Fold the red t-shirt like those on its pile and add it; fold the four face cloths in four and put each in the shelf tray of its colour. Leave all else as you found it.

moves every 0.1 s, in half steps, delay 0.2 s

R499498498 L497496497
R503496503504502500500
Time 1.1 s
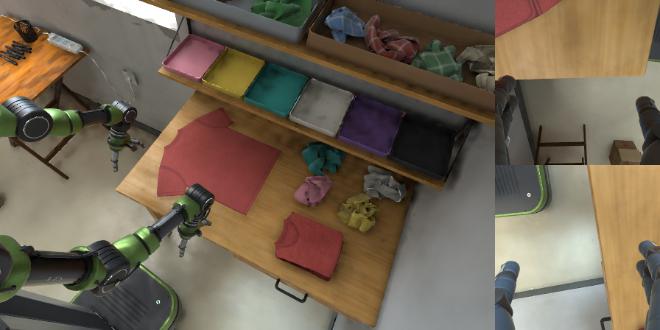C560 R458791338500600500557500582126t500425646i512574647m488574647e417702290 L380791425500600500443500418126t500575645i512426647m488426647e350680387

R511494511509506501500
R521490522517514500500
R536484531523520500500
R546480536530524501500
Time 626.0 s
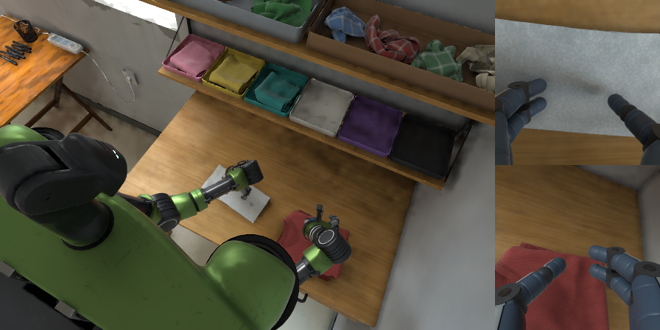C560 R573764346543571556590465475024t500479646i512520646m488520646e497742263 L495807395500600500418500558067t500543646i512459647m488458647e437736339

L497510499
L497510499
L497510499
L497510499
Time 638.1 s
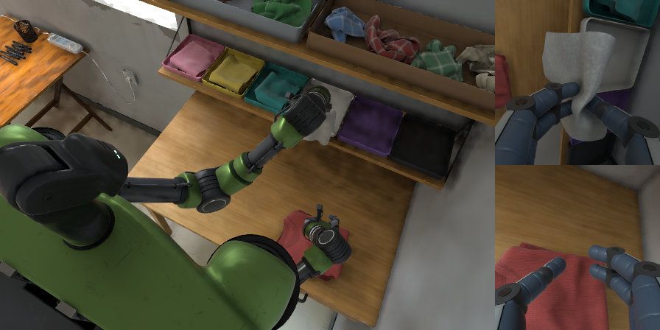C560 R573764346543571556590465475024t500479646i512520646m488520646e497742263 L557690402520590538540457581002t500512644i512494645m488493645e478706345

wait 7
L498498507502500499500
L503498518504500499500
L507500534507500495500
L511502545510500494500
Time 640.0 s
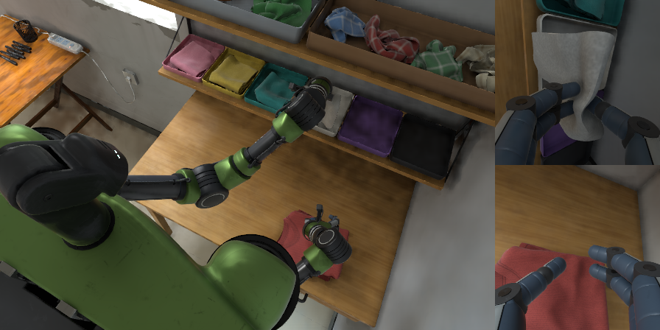C560 R573764346543571556590465475024t500479646i512520646m488520646e497742263 L563691418527581553535441572002t500513644i512494645m488493645e476707349

L522502547527502485500
L523502549519500488500
L524500551516500492500
L524500551512500493500
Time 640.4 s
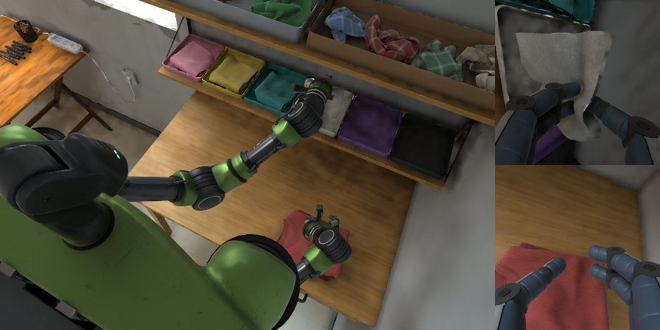C560 R573764345543571556590465475024t500479646i512520646m488520646e497742263 L567691426534567566530426560001t500513644i512495645m488494645e473710349

L524502551512500493500
L524504551512500493500
L524502551510500494500
L524504551509502495500
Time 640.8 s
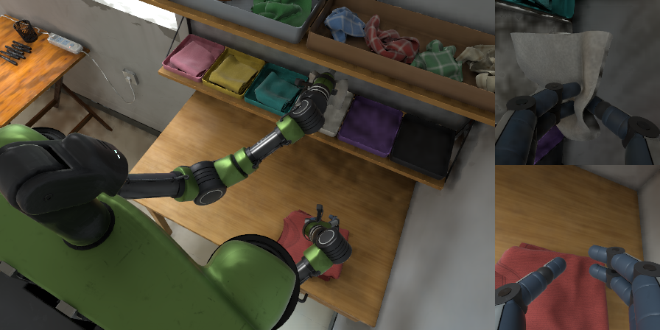C560 R573764346543571556590465475024t500479646i512520646m488520646e497742263 L572692435537560571526420554001t500513644i512495645m488494645e475707352

L523502549509502495500
L523506549
L523504549507500495500
L521506550507500497500
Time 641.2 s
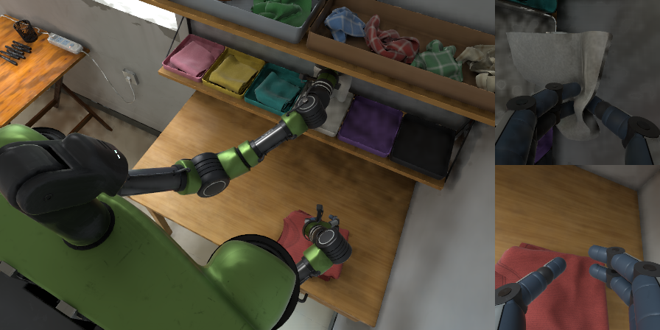C560 R573764346543571556590465475024t500479646i512520646m488520646e497742263 L577693444539555574524416550001t500513644i512495645m488494645e477701356

L518506542
L512504532506500498500
L507500519
L501498508501500497500
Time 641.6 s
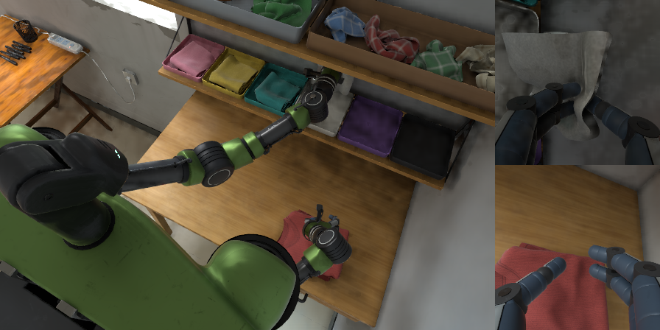C560 R573764346543571556590465475024t500479646i512520646m488520646e497742263 L581694453539552576523414546001t500513644i512495645m488494645e480693360

L496498501
hold
hold
hold
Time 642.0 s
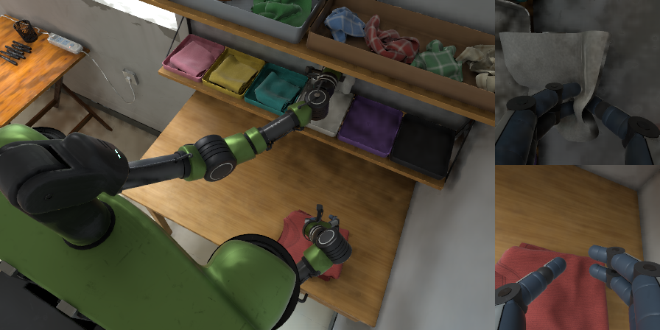C560 R573764346543571556590465475024t500479646i512520646m488520646e497742263 L583695456540550577522414546001t500513644i512495645m488494645e481690362

hold
hold
L494496496
hold
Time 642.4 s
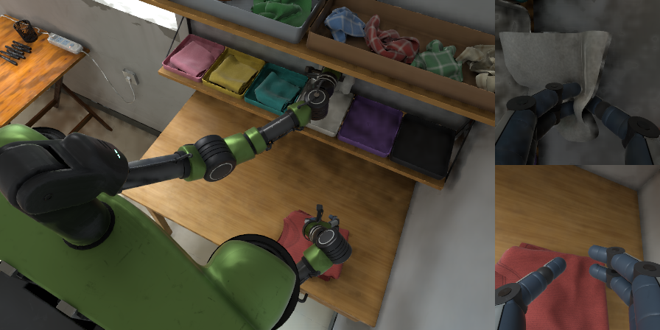C560 R573764346543571556590465475024t500479646i512520646m488520646e497742263 L582695456540550577522414546001t500513644i512495645m488494645e481690362

hold
hold
hold
L493502494
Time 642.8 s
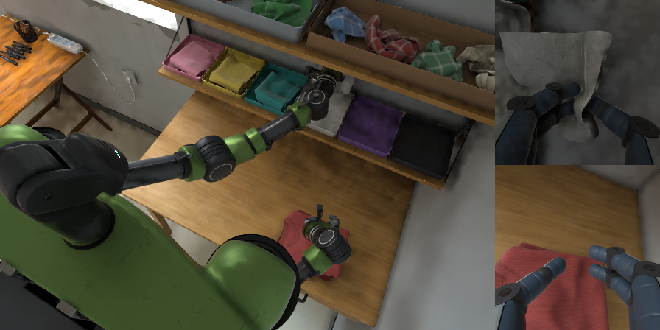C560 R573764346543571556590465475024t500479646i512520646m488520646e497742263 L582694455540550577521414546001t500513644i512495645m488494645e481690362

L490506491498500501500
L487514484497500503500
L484518480495500504500
L484522476493500505500
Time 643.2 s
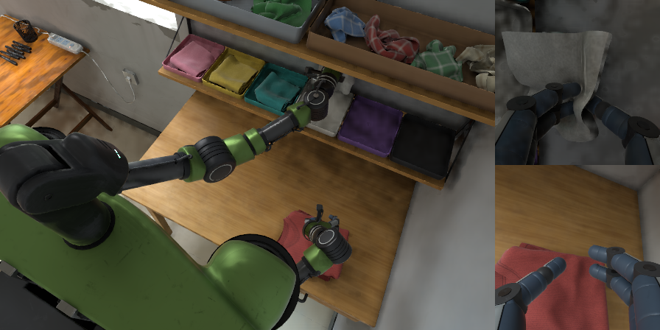C560 R573764346543571556590465475024t500479646i512520646m488520646e497742263 L582695455540551576522414546001t500513644i512495645m488494645e481691361

L484522476493500503500
L485522473491500504500
L483520472491500505500
L483520472490500506500
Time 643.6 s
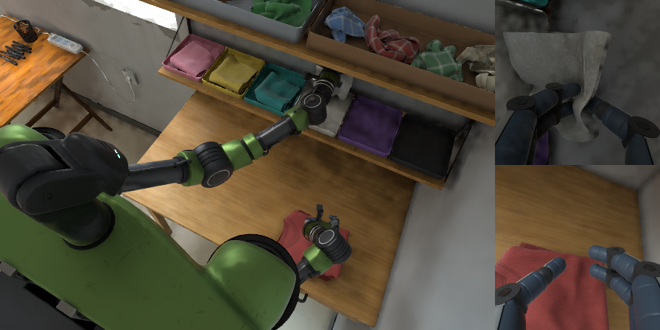C560 R573764346543571556590465475024t500479646i512520646m488520646e497742263 L580699452539555574524416549001t500513644i512495645m488494645e479696359

L483518472490500506500
L483520472490500506500
L484520474490500506500
L482520475488500507500
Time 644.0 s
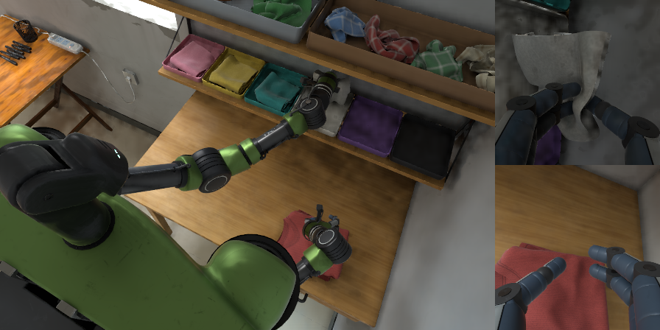C560 R573764346543571556590465475024t500479646i512520646m488520646e497742263 L578703447537560571526420554001t500513644i512495645m488494645e477700357

L482520475487500505500
L484520474487500505500
L484520474488500507500
L484522474488500507500
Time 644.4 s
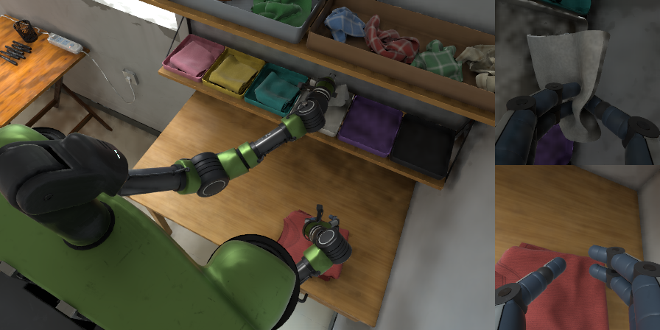C560 R573764346543571556590465475024t500479646i512520646m488520646e497742263 L575707443535566567529425559001t500512644i512495645m488493645e476703356

L484520474488500507500
L484520474488500507500
L483520472488500507500
L483520472488500507500
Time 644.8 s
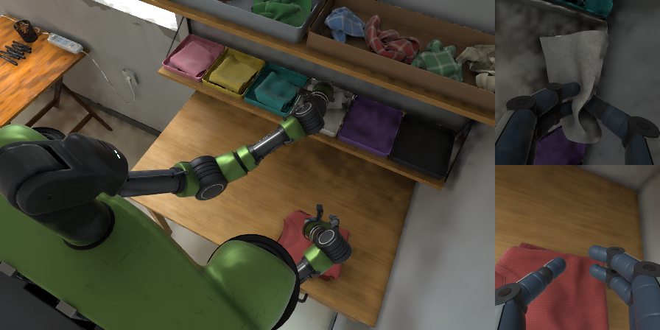C560 R573764346543571556590465475024t500479646i512520646m488520646e497742263 L573711438532572562532431565001t500512644i512495645m488493645e475705354

L483518472488500507500
L483516472486498508500
L483516472486500508500
L486514475487500505500
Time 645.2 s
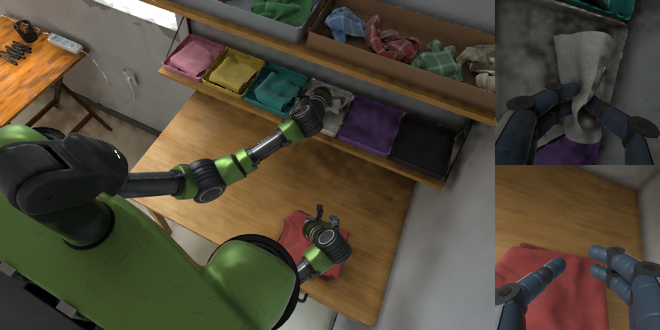C560 R573764346543571556590465475024t500479646i512520646m488520646e497742263 L571715434529577556535437569001t500512644i512495645m488493645e474707353

L488510481491500504500
L491504488
hold
hold
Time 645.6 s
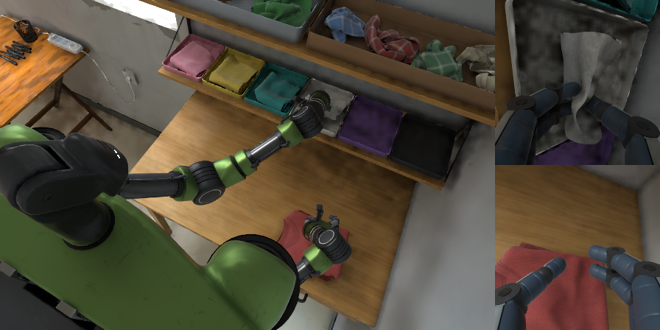C560 R573764346543571556590465475024t500479646i512520646m488520646e497742263 L569718430526582550536443574001t500512643i512494645m488493646e473708352

hold
hold
hold
hold
L498498501
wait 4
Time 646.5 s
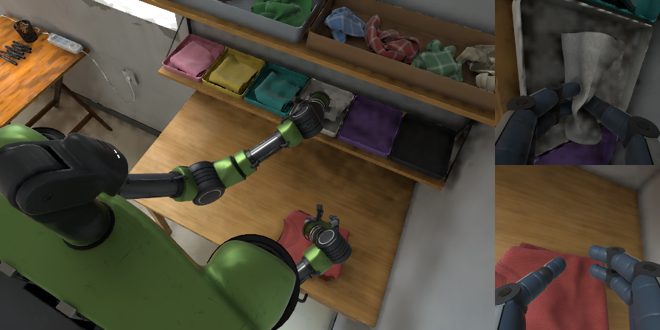C560 R573764346543571556590465475024t500479646i512520646m488520646e497742263 L568718429526583550537444574001t500512643i512494645m488493646e473708352

Lt500492496i500504497m500505497
Lt500504500i500491500m500492500
Lt500513502i500482501m500484501
Lt500515503i500482502m500483501
Lt500512502
Lt500505500m500495500
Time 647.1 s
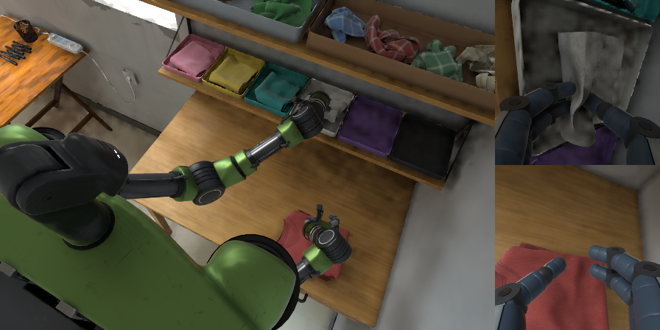C560 R573764346543571556590465475024t500479646i512520646m488520646e497742263 L569718429526583550537444574013t500516644i512487645m488486646e473708352

Lt500501500i500499500
Lt500499500
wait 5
L494496496
L492490490
L490484485
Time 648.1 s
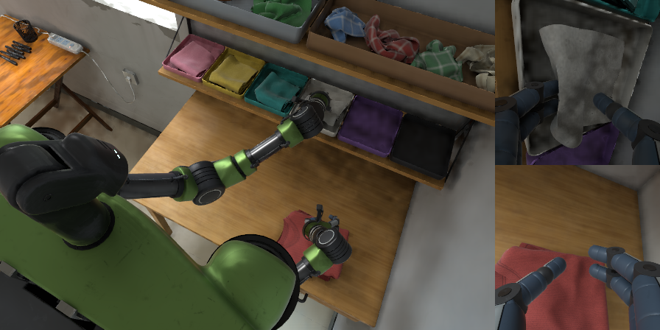C560 R573764346543571556590465475024t500479646i512520646m488520646e497742263 L569718429526583550537444574034t500526646i512475647m488475646e473708352

L488478481
L486474480
L485474478
L485474478
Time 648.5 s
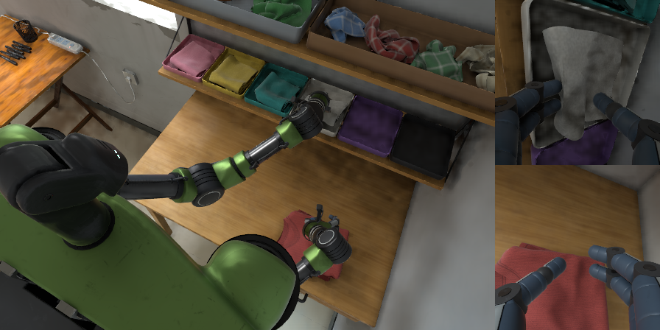C560 R573764346543571556590465475024t500479646i512520646m488520646e497742263 L567716427526583550537444574034t500526646i512475647m488475646e473709351

L487474477
L487474477
L487474477
L485474478
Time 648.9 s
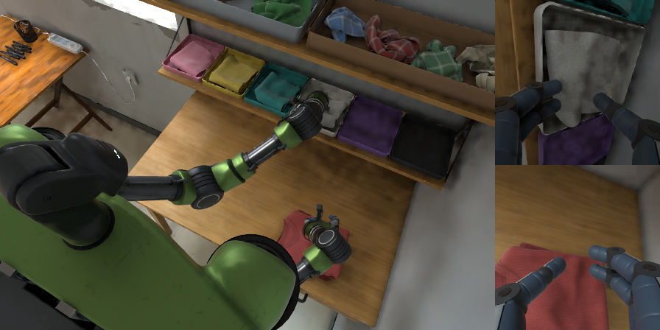C560 R573764346543571556590465475024t500479646i512520646m488520646e497742263 L565712423526583550537444574034t500526646i512475647m488475646e472710350

L486474480
L487476484
L491482487
L494488490
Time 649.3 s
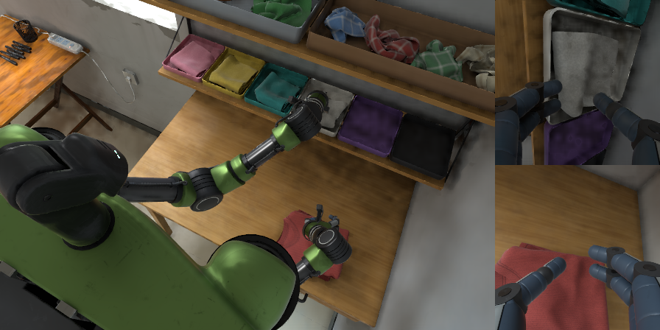C560 R573764346543571556590465475024t500479646i512520646m488520646e497742263 L564708420526583550537444574034t500526646i512475647m488475646e472711348

hold
hold
L496498500
hold
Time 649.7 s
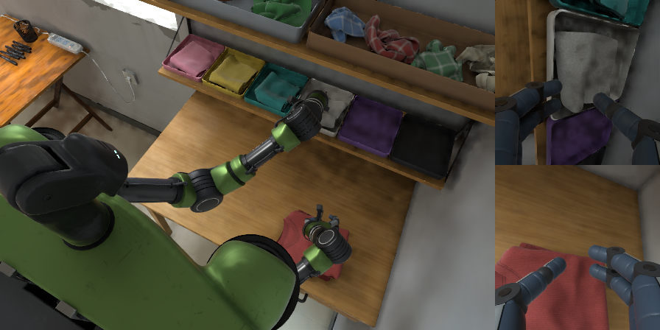C560 R573764346543571556590465475024t500479646i512520646m488520646e497742263 L563706418526583550537444574034t500526646i512475647m488475646e472711347

hold
L484492491502500499500t500508500i500492500m500492500
L469486482505500496500t500517500i500483500m500483500
L449480473510500494500t500524500i500476500m500477500
L431476467513498491500t500526500i500473500m500474500
L417478468517498489500t500526500i500474500m500473500
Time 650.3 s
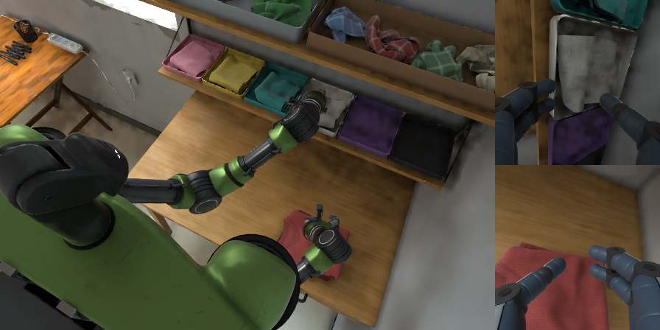C560 R573764346543571556590465475024t500479646i512520646m488520646e497742263 L560705417527582551536443574056t500537646i512464647m488464647e471713347

L410484473519498488500t500525500i500475500m500474500
L407494482519498488500i500483499
L406498489519498488500t500509499m500492499
L405502498516496487500
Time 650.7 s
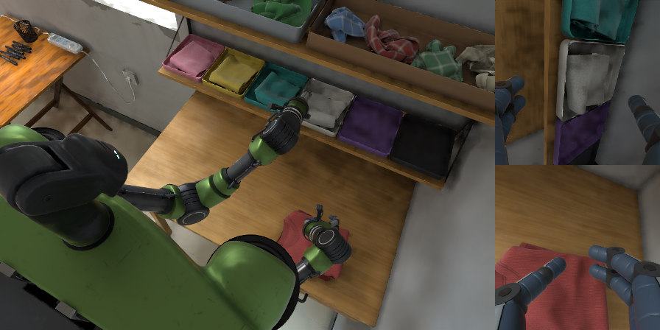C560 R573764345543571556590465475024t500479646i512520646m488520646e497742263 L547701412531574559532433567123t500570646i512431648m488430647e462723342

L405504503516496487500
L407508510516496487500
L407510515517498489500
L410514522515498490500
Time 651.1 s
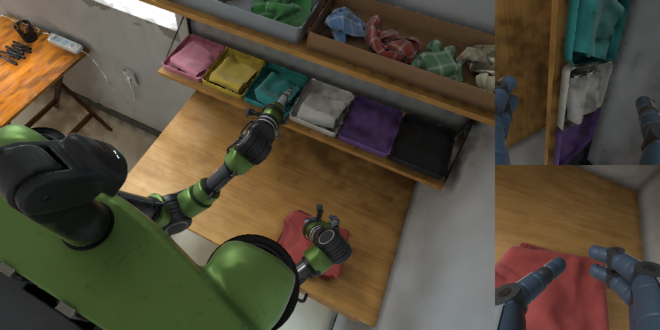C560 R573764346543571556590465475024t500479646i512520646m488520646e497742263 L532702412536566567525425561126t500575646i512427647m488426647e448732337

L413516525513498491500
L426516524512498491500
L443512520510498494500
L466506513
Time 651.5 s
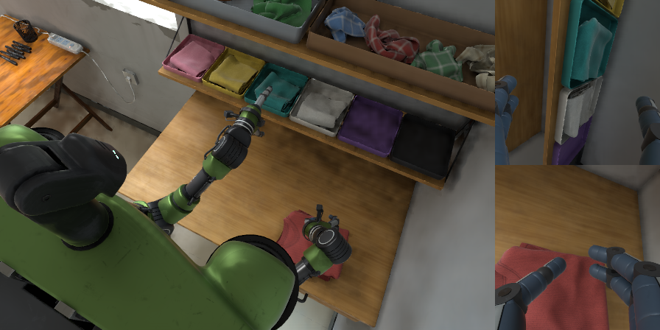C560 R573764346543571556590465475024t500479646i512520646m488520646e497742263 L517704415539557572520418554126t500575646i512427647m488426647e433738333

hold
hold
L497500499
hold
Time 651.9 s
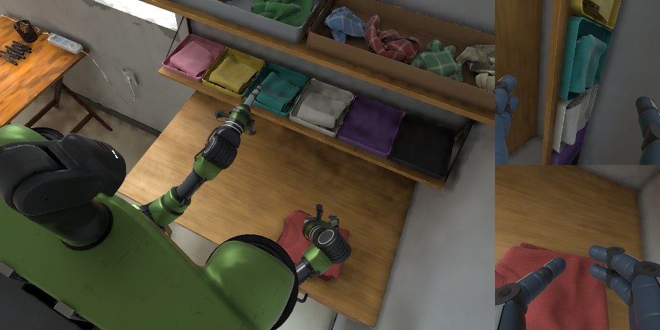C560 R573764346543571556590465475024t500479646i512520646m488520646e497742263 L511705418539554575518416551126t500575646i512427647m488426647e426740331

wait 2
L480498503500496500500
L461494509500494500500
L431492516497488499500
L410488522497486499500
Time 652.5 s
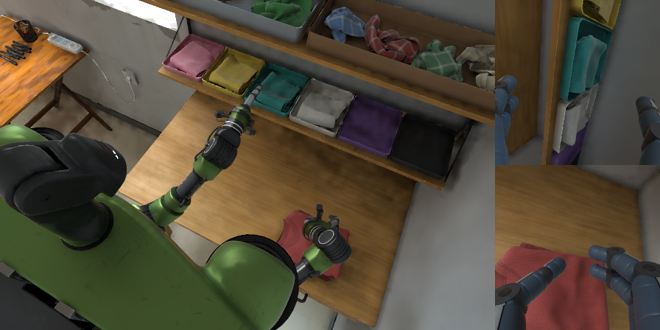C560 R573764346543571556590465475024t500479646i512520646m488520646e497742263 L511705418539554575518416551126t500575646i512427647m488426647e426740331

L398486524497484499500
L392488525498482501500
L392488525498482501500
L390488525498482501500
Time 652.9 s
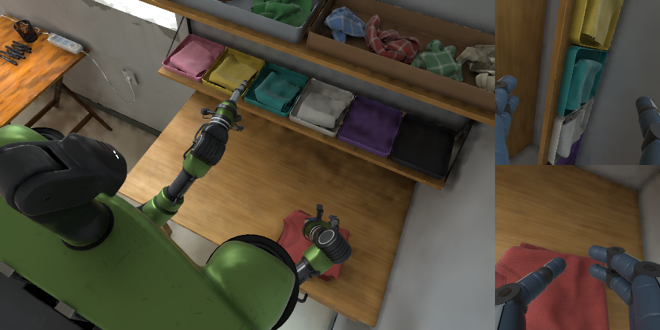C560 R573764346543571556590465475024t500479646i512520646m488520646e497742263 L498704422534555577513417554126t500575646i512427647m488426647e421741330

L392488527498482501500
L392490527498482501500
L393488524498482501500
L393488524498482501500
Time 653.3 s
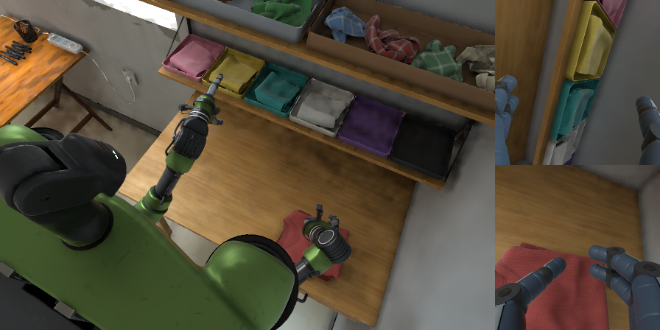C560 R573764346543571556590465475024t500479646i512520646m488520646e497742263 L479702426526556579508417556126t500575646i512427647m488426647e416742328

L392488525499482503500
L396488525499482503500
L410488522498484501500
L431492516498488501500
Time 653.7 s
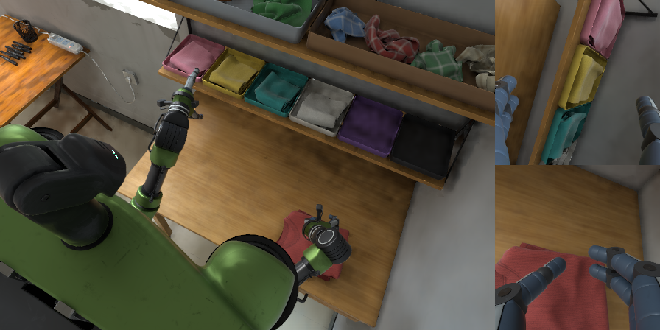C560 R573764346543571556590465475024t500479646i512520646m488520646e497742263 L461700431518557580503418557126t500575646i512427647m488426647e412743326

L459494510
L480496503
hold
hold
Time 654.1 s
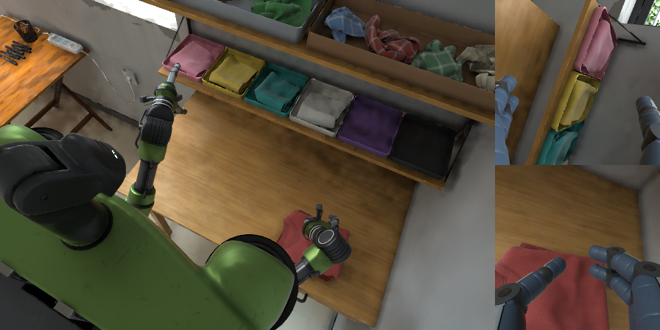C560 R573763346543571556590465475024t500479646i512520646m488520646e497742263 L448699434511558581499419558126t500575646i512427647m488426647e411743327

hold
hold
hold
L501500497
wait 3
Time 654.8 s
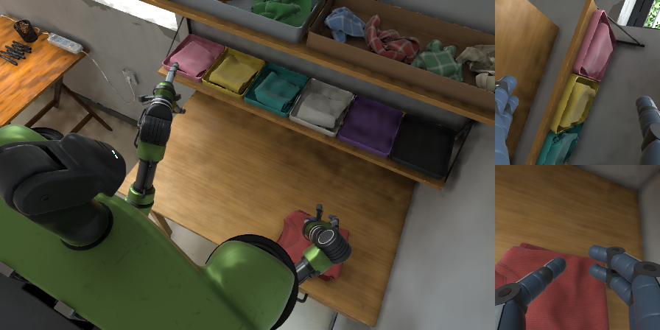C560 R573763346543571556590465475024t500479646i512520646m488520646e497742263 L448699434511558581499419558126t500575646i512427647m488426647e411743327

R500484504501502502500t500496500i500504500m500505500
R500468511503502503500t500490500i500510500m500511500
R500444522505504507500m500510500
R501430530505506509500
R499420537506508510500
